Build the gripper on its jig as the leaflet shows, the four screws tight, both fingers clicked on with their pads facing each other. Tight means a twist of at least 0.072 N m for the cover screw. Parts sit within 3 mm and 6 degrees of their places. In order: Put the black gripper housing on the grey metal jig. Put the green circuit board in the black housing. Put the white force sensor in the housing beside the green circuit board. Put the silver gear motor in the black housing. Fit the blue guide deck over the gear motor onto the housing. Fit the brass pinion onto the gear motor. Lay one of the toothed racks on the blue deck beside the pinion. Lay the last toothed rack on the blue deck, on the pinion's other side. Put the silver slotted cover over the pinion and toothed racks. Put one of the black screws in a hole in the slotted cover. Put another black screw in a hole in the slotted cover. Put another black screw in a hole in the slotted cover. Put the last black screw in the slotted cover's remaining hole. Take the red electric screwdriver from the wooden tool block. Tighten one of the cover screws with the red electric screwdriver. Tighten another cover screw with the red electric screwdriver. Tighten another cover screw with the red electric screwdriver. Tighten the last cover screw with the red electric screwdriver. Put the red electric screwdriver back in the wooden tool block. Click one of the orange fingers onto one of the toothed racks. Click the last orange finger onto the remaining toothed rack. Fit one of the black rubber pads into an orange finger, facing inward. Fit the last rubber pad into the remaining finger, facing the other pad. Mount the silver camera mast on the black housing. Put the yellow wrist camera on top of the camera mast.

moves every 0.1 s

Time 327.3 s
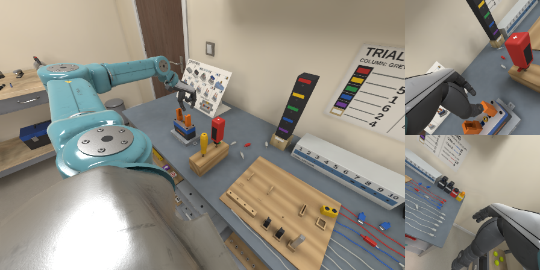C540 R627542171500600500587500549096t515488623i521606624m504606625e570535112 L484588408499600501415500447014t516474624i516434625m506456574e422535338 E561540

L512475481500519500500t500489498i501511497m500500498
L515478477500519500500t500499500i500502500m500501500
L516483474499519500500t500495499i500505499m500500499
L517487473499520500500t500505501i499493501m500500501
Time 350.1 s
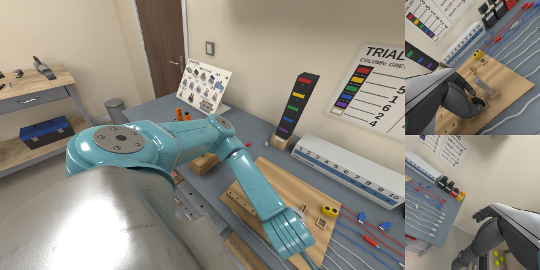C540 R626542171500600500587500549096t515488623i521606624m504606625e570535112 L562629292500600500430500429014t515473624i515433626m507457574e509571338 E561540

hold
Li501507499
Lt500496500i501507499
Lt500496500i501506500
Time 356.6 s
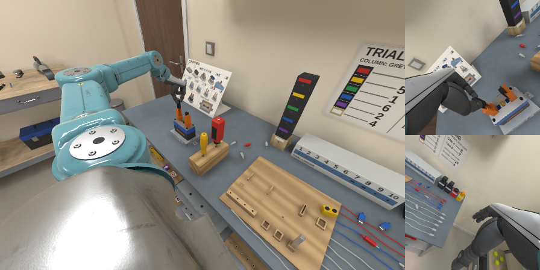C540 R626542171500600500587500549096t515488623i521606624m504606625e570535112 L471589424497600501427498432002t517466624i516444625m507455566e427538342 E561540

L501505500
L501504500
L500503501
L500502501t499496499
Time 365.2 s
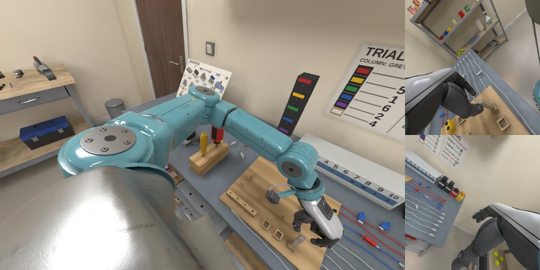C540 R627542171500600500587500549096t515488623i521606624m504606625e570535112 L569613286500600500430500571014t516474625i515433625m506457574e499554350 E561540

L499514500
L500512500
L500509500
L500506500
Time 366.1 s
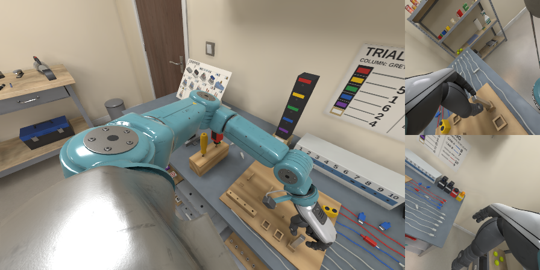C540 R627542171500600500587500549096t515488623i521606624m504606625e570535112 L569619285500600500430500571010t515471625i515435625m506457574e499557349 E561540

Li500505500
Lt500495500i500505500
Lt500495500i500505500
Lt500495500i500505500
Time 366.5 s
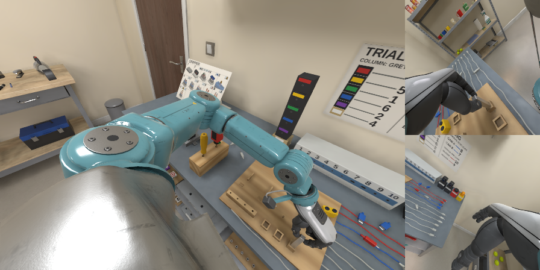C540 R627542171500600500587500549096t515488623i521606624m504606625e570535112 L569619286500600500430500571002t515466625i516441626m506457574e499557349 E561540

Lt500499500i500503500
Lt501495498i501506498
Lt501490496i502510496m500500497
Lt501486495i502513495
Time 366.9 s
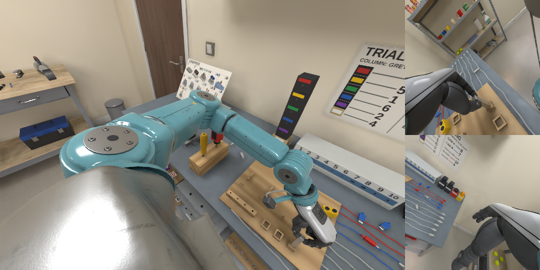C540 R626542171500600500587500549096t515488623i521606624m504606625e570535112 L569619286500600500430500571000t515465624i516443625m506457573e499557349 E561540

L500499500m500500497
L500497500m500500497
L500490500m500500497
L500482500t502487496m500500497e500488503
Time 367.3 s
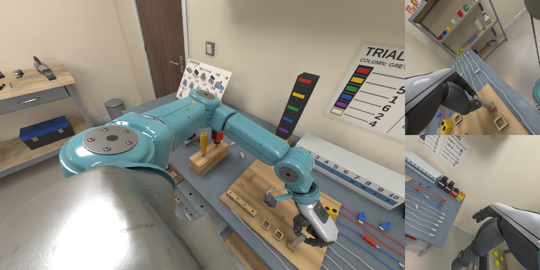C540 R626542171500600500587500549096t515488623i521606624m504606625e570535112 L569616286500600500430500571000t515464624i516443625m506456569e499556349 E561540

L500476501e499485504
L499474502m500500497e498485504
L499470503499496500500
L499463506499489500500
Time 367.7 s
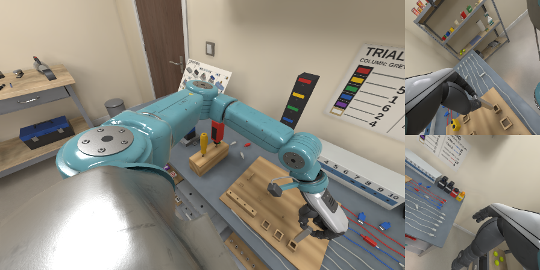C540 R627542171500600500587500549096t515488623i521606624m504606625e570535112 L568604287500600500427500568000t515464624i516443625m506456566e498550351 E561540

L498458510500484500500m500500497
L497458515500482500500
L495461520500481500500
L494463525500480501500m500499498
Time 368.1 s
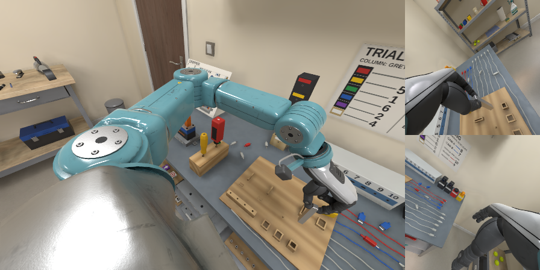C540 R627542171500600500587500549096t515488623i521606624m504606625e570535112 L567587294501600500411501546000t515464624i516443625m506456564e492542354 E561540

L494466529500480501500
L493469533500481500500e476482505
L492473536500481500500
L491476537500480500500
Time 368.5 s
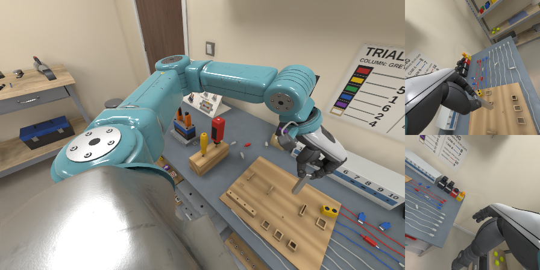C540 R627542171500600500587500549096t515488623i521606624m504606625e570535112 L564574308500600499402501519000t515464624i516443625m506455562e482535356 E561540

L491479539501480500500
L491481540501481500500
L491483541500481501500
L490485542500480501500
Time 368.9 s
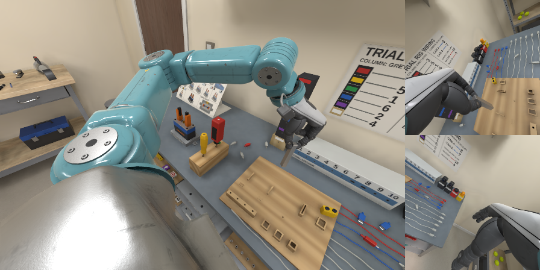C540 R627542171500600500587500549096t515488623i521606624m504606625e570535112 L559567325500600499400500490000t515464624i516443625m506455562e473533357 E561540

L488487542500480500500
L487489543501481500500
L486491542501481500500
L485492542501480500500
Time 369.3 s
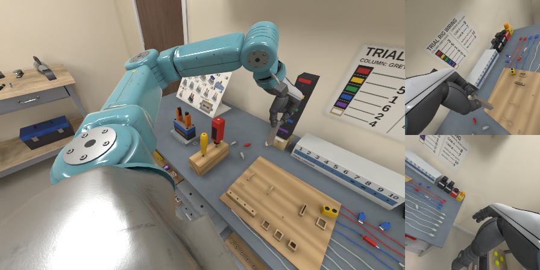C540 R627542171500600500587500549096t515488623i521606624m504606625e570535112 L554563341500600500406500466000t515464624i516443625m506455562e464533356 E561540

L484492542500480500500
Re500500501 L482493542500480500500e484497498
L480495541500481501500
L479496540501481501500
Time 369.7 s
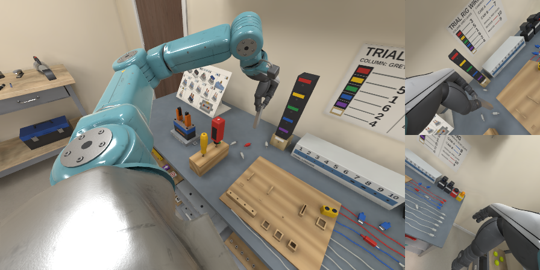C540 R626542171500600500587500549096t515488623i521606624m504606625e570535112 L547560359500600499420500440000t515464624i516443625m506455562e457532355 E561540

L478497539501480500500
L477497538501480500500
L475498538500481500500
L474498537500481500500
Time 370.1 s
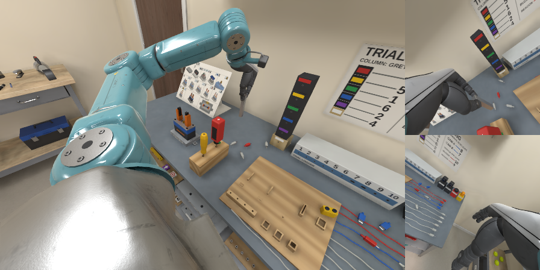C540 R626542171500600500587500549096t515488623i521606624m504606625e570535112 L535558377500600499443500418000t515464624i516443625m506455562e452534354 E561540

L472499536501480500500
L472499535501480501500
L470500535500481501500
L469501534500481500500
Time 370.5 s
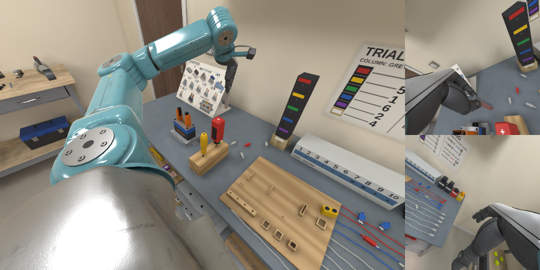C540 R626542171500600500587500549096t515488623i521606624m504606625e570535112 L523558392500600499469499405000t515464624i516443625m506455562e448534353 E561540

L468502532501480500500
L467503531501480500500
L467506530500480500500
L466508529500481500500
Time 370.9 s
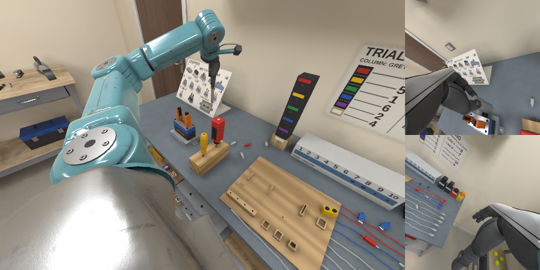C540 R626542171500600500587500549096t515488623i521606624m504606625e570535112 L509560405501600499498499400000t515464624i516443625m506455562e445535352 E561540

L466511527501481501500
L466514526501480501500
L467519525500480501500
L469523524500481500500
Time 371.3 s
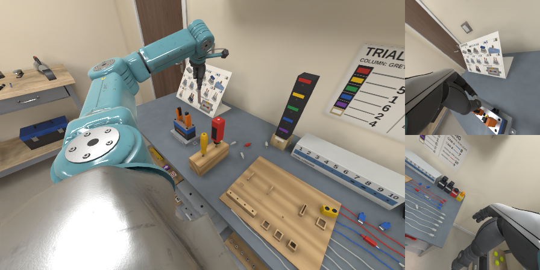C540 R626542171500600500587500549096t515488623i521606624m504606625e570535112 L494567416500600499526499403000t515464624i516443625m506455562e443536351 E561540

L472528522501481500500
L476532519501480500500
L481535515500481500500
L486537511500482500500
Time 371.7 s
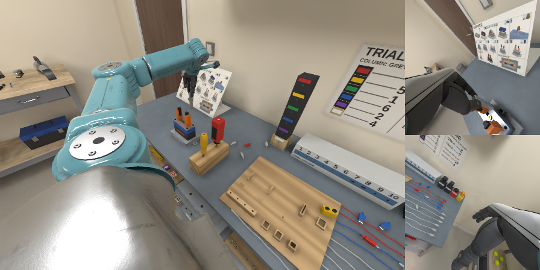C540 R626542171500600500587500549096t515488623i521606624m504606625e570535112 L485581424500600499552499415000t515464624i516443625m506455562e444538351 E561540

L490535507501484501500
L495530504501487501500
L498523502500491500500
L499517501500495500500
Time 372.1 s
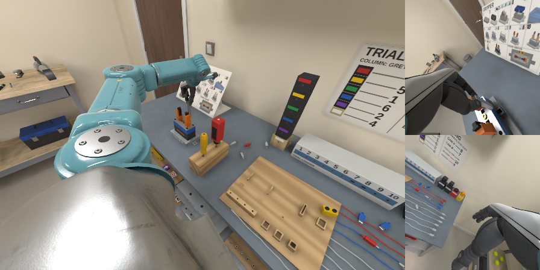C540 R626542171500600500587500549096t515488623i521606624m504606625e570535112 L483593425500600500566500425000t515464624i516443625m506455562e448540353 E561540

L499510500500498500500
L499505500
hold
hold
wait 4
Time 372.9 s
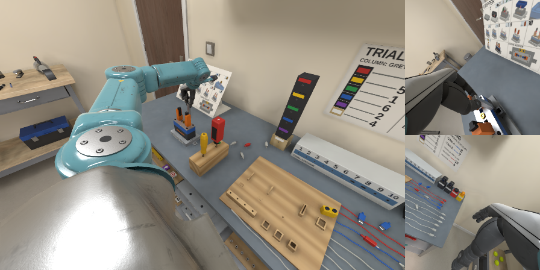C540 R626542171500600500587500549096t515488623i521606624m504606625e570535112 L482595425500600500567500425000t515464624i516443625m506455562e449541353 E561540

L501510500501498500500
L501520500501496500500
L501524500501495500500t503487496
L502523500501496500500
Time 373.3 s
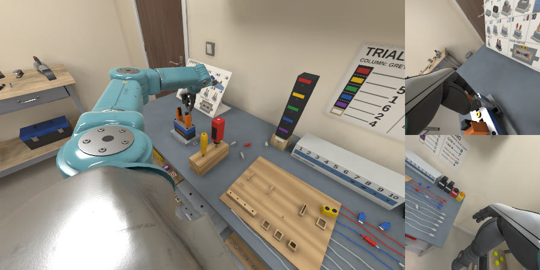C540 R626542171500600500587500549096t515488623i521606624m504606625e570535112 L483602425500600501570501429000t515464624i516443625m506455562e451542354 E561540

L501517500
L501512499500499500500
L500507500
L499504500
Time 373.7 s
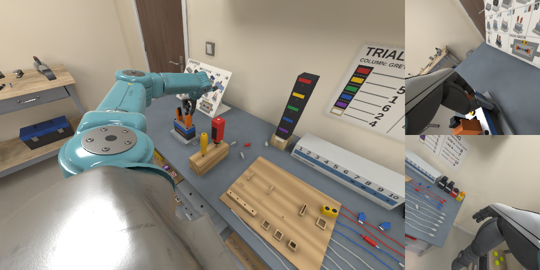C540 R626542171500600500587500549096t515488623i521606624m504606625e570535112 L483607425500600501572501430000t516464624i516443625m506455562e453544354 E561540

L499502500
L500502500
L500502500
hold
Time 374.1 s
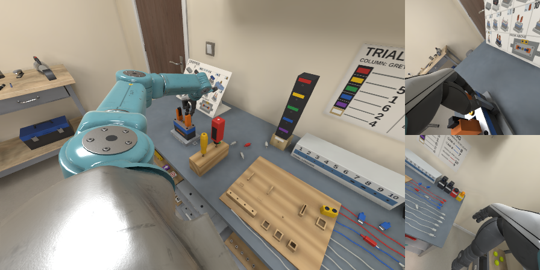C540 R627542171500600500587500549096t515488623i521606624m504606625e570535112 L483608425500600501572501430000t516464624i516443625m506455562e453544354 E561540

L500502500
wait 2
L500500500
L500498500
L499498500499503500500
L499500500499505500500
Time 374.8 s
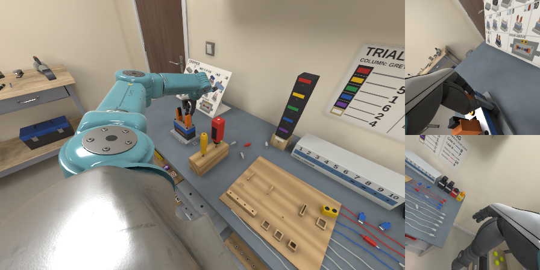C540 R626542171500600500587500549096t515488623i521606624m504606625e570535112 L483608425500600501571501430000t516464624i516443625m506455562e452544354 E561540

L499501499
L500502500
L500502500
L501502500
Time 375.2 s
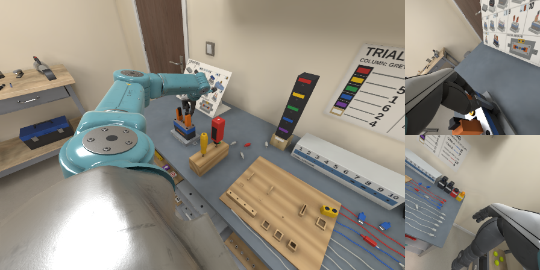C540 R626542171500600500587500549096t515488623i521606624m504606625e570535112 L482608425500600500569500427000t516464624i516443625m506455562e451544354 E561540

L500501500
hold
hold
Lt501487496
L500501500
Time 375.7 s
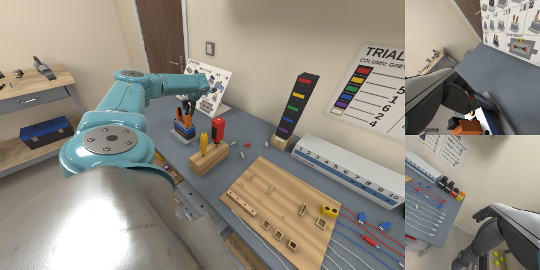C540 R626542171500600500587500549096t515488623i521606624m504606625e570535112 L482609425500600500569500427000t516464624i516443625m506455562e451544354 E561540

L500503500
L501504500
L501505500
L500505500
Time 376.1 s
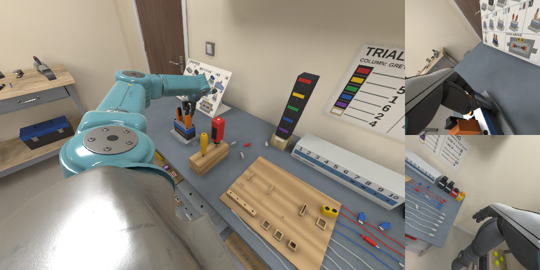C540 R626542171500600500587500549096t515488623i521606624m504606625e570535112 L483610425500600500569500427000t516464624i516443625m506455562e452544354 E561540

L499504500
L500504500
L500505500
L500504500
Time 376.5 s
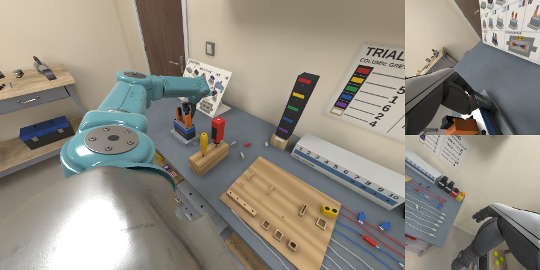C540 R626542171500600500587500549096t515488623i521606624m504606625e570535112 L483612425500600500569500427000t516464624i516443625m506455562e452545354 E561540

L500503500
L500502500
hold
hold
L500501500t500492498i501508498
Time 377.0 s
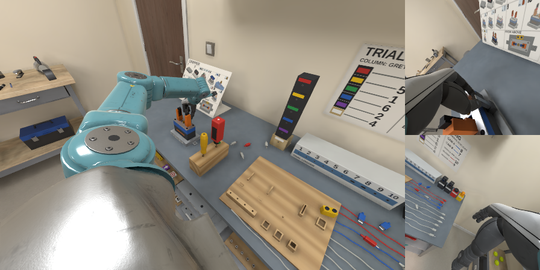C540 R627542171500600500587500549096t515488623i521606624m504606625e570535112 L483613425500600500569500427000t516464624i516443625m506455562e453545354 E561540

Lt500499500i500501500
Lt500501500i500499500
Lt500501500i500499500
Lt501502500i500498500
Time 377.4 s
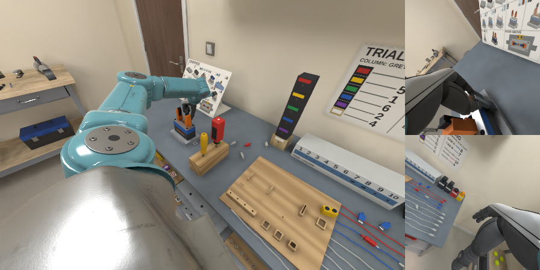C540 R626542171500600500587500549096t515488623i521606624m504606625e570535112 L483613425500600500569500427003t515466625i516441626m506455562e453545354 E561540

Lt501502500i500498500
Lt500508499i499492499m500501503
Lt499511500i499488500m500501504
Lm500501508
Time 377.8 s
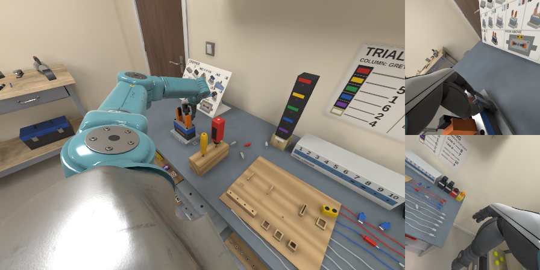C540 R626542171500600500587500549096t515488623i521606624m504606625e570535112 L483613425500600500569500427016t515475624i515431625m506456565e453545354 E561540

Lm500499505
Lm500500503
Lm500500502
Lm500500502
Lm500500502
L500496500m500500502
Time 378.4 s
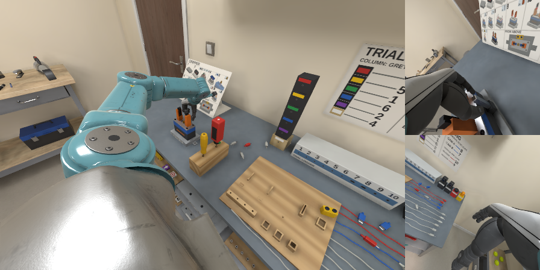C540 R626542171500600500587500549096t515488623i521606624m504606625e570535112 L483613425500600500569500427021t515478625i515428626m506456571e453545354 E561540

L500486500m500500502
L504477498500501500500m500500502
L514472494500502500500m500500502
L527474488500504500500
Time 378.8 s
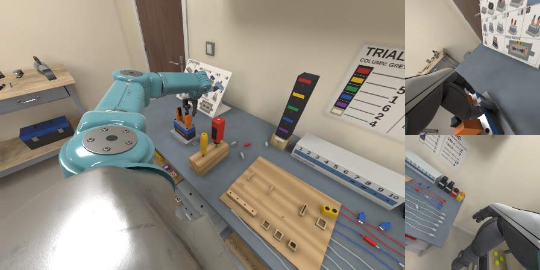C540 R627542171500600500587500549096t515488623i521606624m504606625e570535112 L485605424500600500568501426021t515478625i515428626m506457573e451543354 E561540

L540482483500507500500
L548490480499509501500
L551494479499510500500
L551496478500510500500e525499505
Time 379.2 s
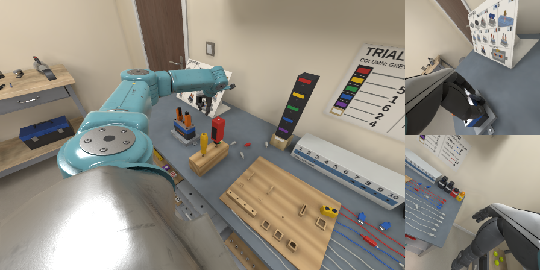C540 R626542171500600500587500549096t515488623i521606624m504606625e570535112 L504599416500600500558500419021t515478625i515428626m506457574e458543355 E561540

L550497477500509500500
L550497477500509500500
L550499476500510500500
L550500475500510500500
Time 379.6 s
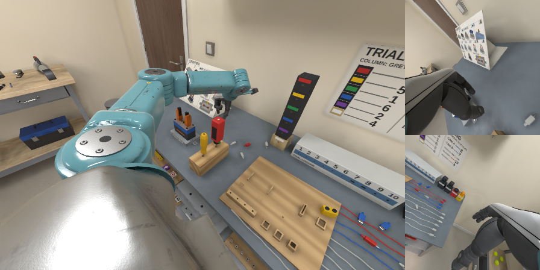C540 R626542171500600500587500549096t515488623i521606624m504606625e570535112 L523598408499600501548501412021t515478625i515428626m506457574e469544357 E561540

L549500473499510500500
L547500471499510500500
L546501470500510499500e530500497
L545502469500509499500
